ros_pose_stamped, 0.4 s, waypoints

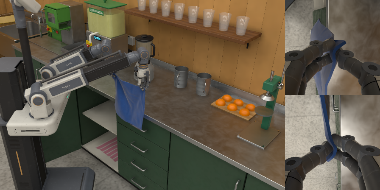R 683 -25 1126, 2 2 -100, 71 70 3, 0, tips 0 -7 146, 12 4 148, -12 4 147. L 478 149 1143, 15 28 -95, 68 66 30, 0, tips 0 6 146, 12 -4 147, -12 -5 147. Camera 628 -1809 2073, 2 87 -49, 100 -2 1
right_pose: {position: {x: 0.6826, y: -0.0250, z: 1.1262}, orientation: {x: 0.385, y: 0.923, z: 0.012, w: 0.007}}
right_gripper: {position: 0.0000}
right_thumb: {thumb_x: 0.0000, thumb_y: -0.0073, thumb_z: 0.1459}
right_index: {index_x: 0.0115, index_y: 0.0038, index_z: 0.1476}
right_middle: {middle_x: -0.0115, middle_y: 0.0040, middle_z: 0.1470}
left_pose: {position: {x: 0.4782, y: 0.1487, z: 1.1427}, orientation: {x: 0.378, y: 0.912, z: 0.159, w: 0.014}}
left_gripper: {position: 0.0000}
left_thumb: {thumb_x: 0.0000, thumb_y: 0.0061, thumb_z: 0.1460}
left_index: {index_x: 0.0115, index_y: -0.0040, index_z: 0.1467}
left_middle: {middle_x: -0.0115, middle_y: -0.0049, middle_z: 0.1467}

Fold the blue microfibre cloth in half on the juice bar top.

right_pose: {position: {x: 0.7228, y: 0.0300, z: 1.1173}, orientation: {x: 0.387, y: 0.919, z: 0.064, w: 0.047}}
right_thumb: {thumb_x: 0.0000, thumb_y: 0.0172, thumb_z: 0.1319}
right_index: {index_x: 0.0115, index_y: -0.0172, index_z: 0.1362}
right_middle: {middle_x: -0.0115, middle_y: -0.0150, middle_z: 0.1367}
left_pose: {position: {x: 0.5197, y: 0.2023, z: 1.1179}, orientation: {x: 0.373, y: 0.916, z: 0.142, w: -0.048}}
left_thumb: {thumb_x: 0.0000, thumb_y: -0.0181, thumb_z: 0.1321}
left_index: {index_x: 0.0115, index_y: 0.0143, index_z: 0.1369}
left_middle: {middle_x: -0.0115, middle_y: 0.0136, middle_z: 0.1370}
